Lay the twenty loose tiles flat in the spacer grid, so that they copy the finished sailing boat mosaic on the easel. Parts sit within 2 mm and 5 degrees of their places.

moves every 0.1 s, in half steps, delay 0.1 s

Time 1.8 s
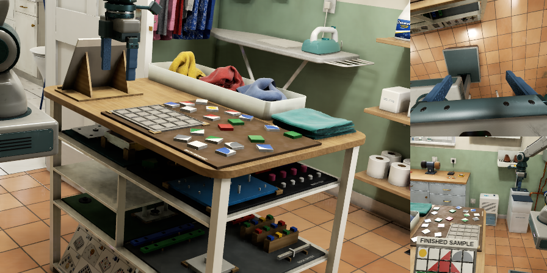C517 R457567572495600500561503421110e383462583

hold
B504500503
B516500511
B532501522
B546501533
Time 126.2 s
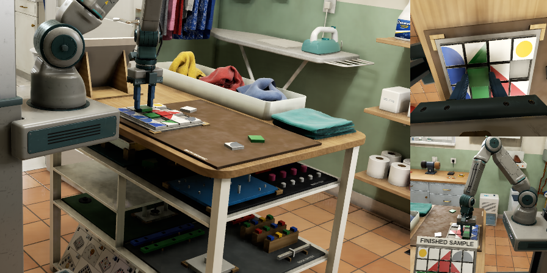C517 R462620700501600494574503567041e466486652

hold
hold
R500508500502498501500
R498516499
R498516499
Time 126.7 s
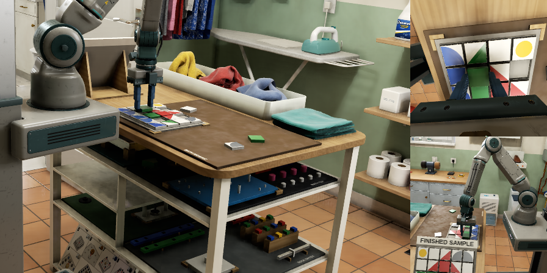C517 R462621700500600495573503568041e467487653

R500510500501500498500
R500504500
R500502500
hold
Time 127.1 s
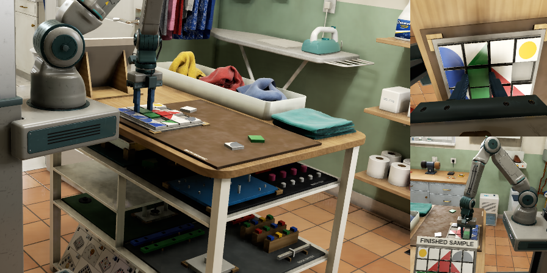C517 R462623700501600495573502568041e467488654

hold
R500500500500500500516
hold
hold
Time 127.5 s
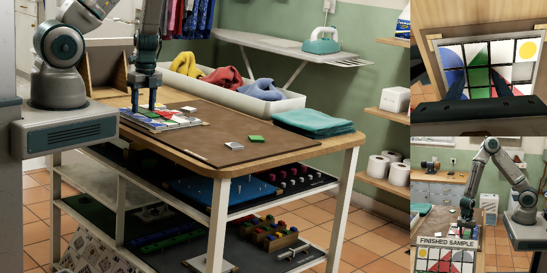C517 R462623700501600495573502568057e467488654

hold
R501494498
R507482497
R525468488498502499500
R553458475498508499500
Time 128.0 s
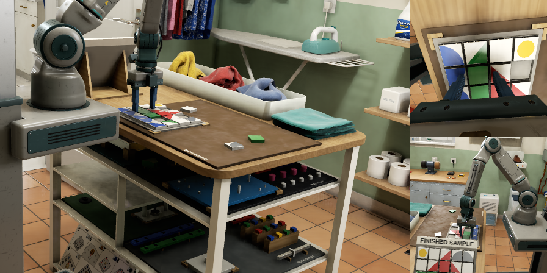C517 R463620699501600495574502568057e466486651

R575458464499514502500
R591464458499518502500
R597476452500518500500
R600484452500518500500
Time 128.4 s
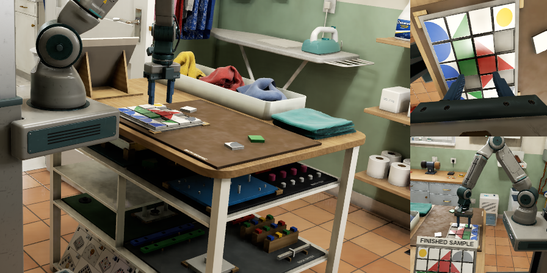C517 R481612691500600494581503559057e469484638

R601488450500518500500
R603492451500518500500e529514450
R603496451500518500500e531518454
R601498450500518500500e531522458
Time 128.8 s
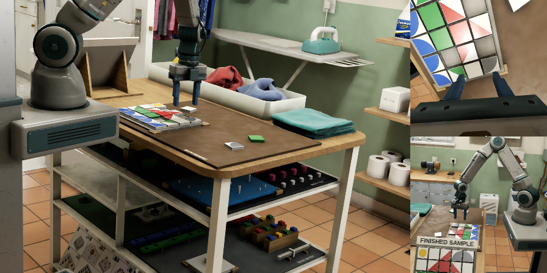C517 R499610683499600495587503550057e473485630

R600502452500518500500e530526462
R602504453499518497500e532530466
R603508451499518497500e533532472
R603510451500518500500e534536475
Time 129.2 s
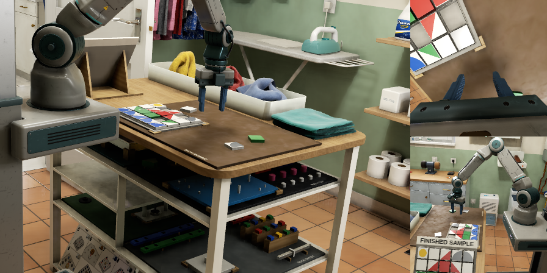C517 R522611671499600495593503537057e482492620

R601514450500518500500e537542477
R600518452500518500500e539548478
R597526452499518497500e539552481
R588536458499516497500
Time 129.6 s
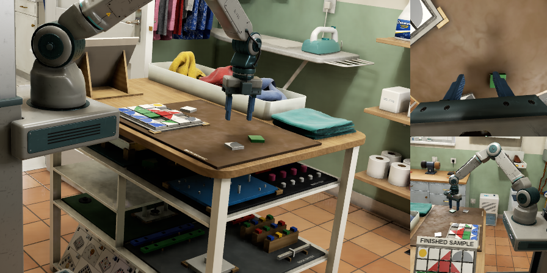C517 R542615661498600495597503525057e490502615

R566538470
R538536482500504500500
R516524494
hold
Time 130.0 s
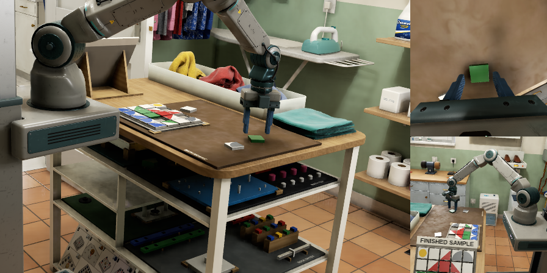C517 R552621657497600495598504520057e494509615

R500502500
hold
R500500500
R500502500
R499510502
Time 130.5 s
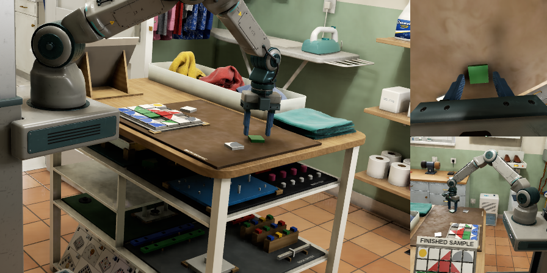C517 R552622657498600495598503520057e495510615

R499514502501500498500
R502512501
R501506498
hold
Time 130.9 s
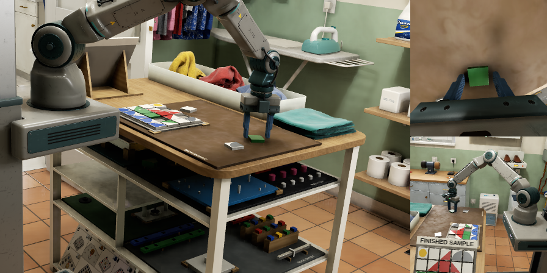C517 R552624657499600495598502520057e496511615

hold
hold
R499500502500500500480
hold
R500500500
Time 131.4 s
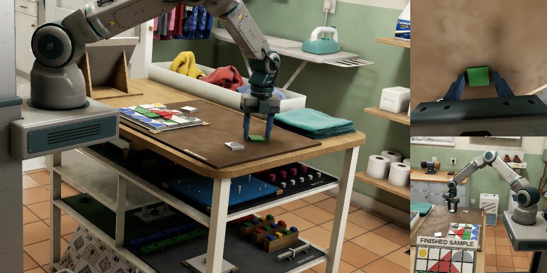C517 R552625657499600495598502520041e496511615

hold
R498492499
R494480501499498502495
R476464508499494502500
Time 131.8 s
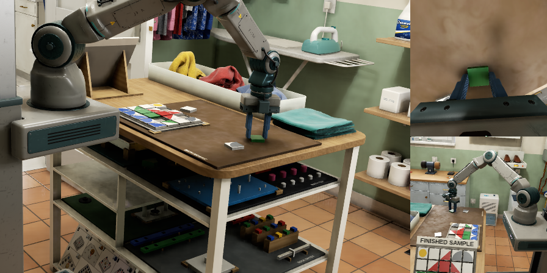C517 R551623657498600495598503521041e495510615

R449450519500488500500
R421448528500482500500
R404456534500480500500
R396470536499478502500
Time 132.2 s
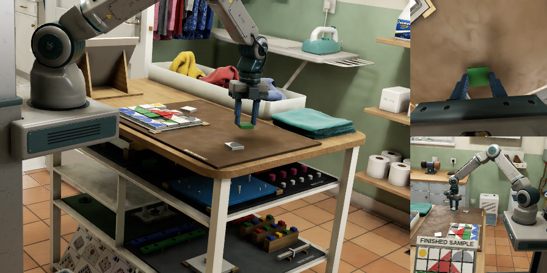C517 R538614662499600495595502531041e487499616

R392478535499478502500
R389484536499476502500e459456511
R390488537502476501500
R390494537502478501500
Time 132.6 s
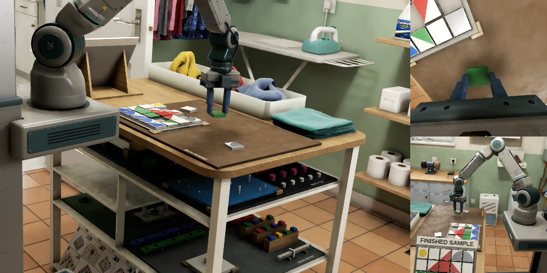C517 R518610668500600494589503545041e480491618

R389498539500478500500
R388506538499478502500
R389512539499476502500
R396522536501478503500
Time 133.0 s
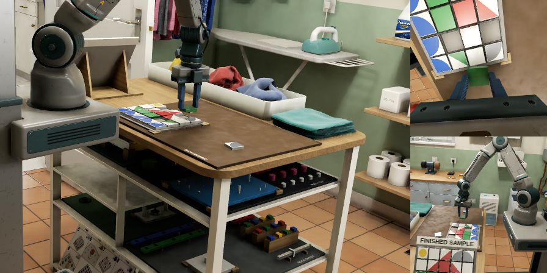C517 R496611676501600494582503558041e472484624

R406532533500480500500
R428538524500486500500
R457536514
R482526505
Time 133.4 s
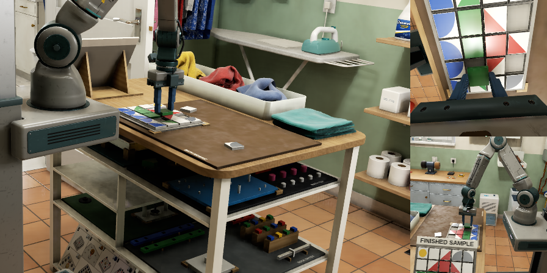C517 R478618682501600494574503568041e470484636

hold
R500502500
hold
hold
hold
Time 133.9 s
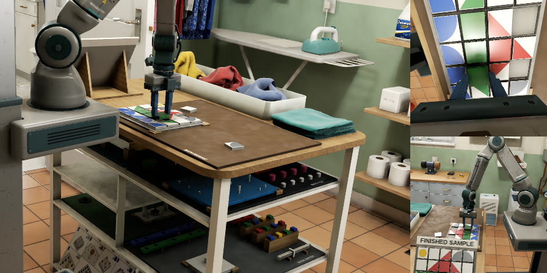C517 R478620682501600494574503568041e470484638

R500508500
R497516501502500501500
R497518501
R498512499
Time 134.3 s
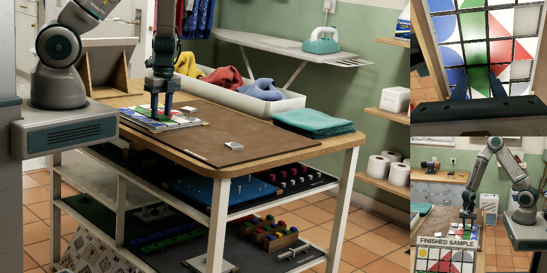C517 R477622682501600495574503568041e471485639

R500506500
hold
hold
hold
R500500500500500500516
